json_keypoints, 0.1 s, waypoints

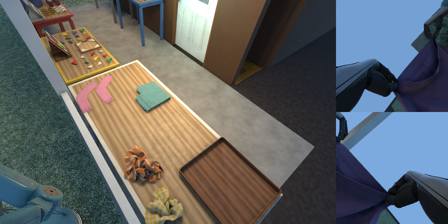R 551 -162 1432, 61 22 -76, 72 27 65, 0, tips 14 39 125, 22 49 125, 3 48 126. L 548 167 1432, 54 -36 -76, -63 43 -64, 0, tips 18 -43 123, 21 -56 126, 5 -52 124. Base. Camera 653 587 1970, -46 44 -77, 66 75 4
{"right": {"points": [477.7, -188.8, 1523.4, 543.4, -164.9, 1425.3, 557.7, -159.5, 1438.2], "thumb": [14.3, 38.8, 124.8], "index": [21.6, 49.1, 125.3], "middle": [2.9, 47.7, 125.7]}, "left": {"points": [483.4, 210.2, 1523.4, 541.2, 171.4, 1425.2, 553.9, 162.9, 1438.1], "thumb": [17.7, -42.8, 122.6], "index": [21.2, -56.5, 126.4], "middle": [5.3, -52.3, 124.4]}, "base": [0.0, 0.0, 0.000]}

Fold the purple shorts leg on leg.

{"right": {"points": [476.8, -188.4, 1523.7, 542.6, -164.2, 1425.8, 556.8, -158.8, 1438.7], "thumb": [20.2, 78.9, 103.1], "index": [17.6, 22.8, 110.8], "middle": [5.9, 33.9, 117.3]}, "left": {"points": [483.3, 211.6, 1522.7, 540.9, 172.6, 1424.5, 553.5, 163.9, 1437.3], "thumb": [20.1, -73.4, 105.0], "index": [19.1, -28.8, 112.1], "middle": [5.2, -42.9, 119.0]}, "base": [13.7, -0.8, 0.001]}
